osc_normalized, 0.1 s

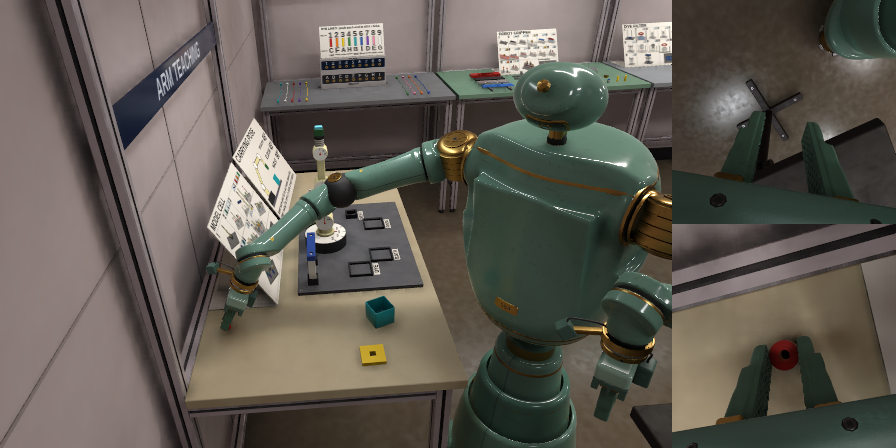R 629 -502 875, 37 -25 -89, -60 -80 -2, 23. L 333 305 1049, -1 0 -100, -98 -21 1, 33. Base. Camera 1003 485 1727, -53 -69 -50, -78 62 -5

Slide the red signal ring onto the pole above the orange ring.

[-0.004, 0.004, 0.082, 0.000, 0.000, 0.000, 0.69, 0.000, 0.000, 0.000, 0.000, 0.000, 0.000, 0.41, 0.000, 0.000, 0.000]
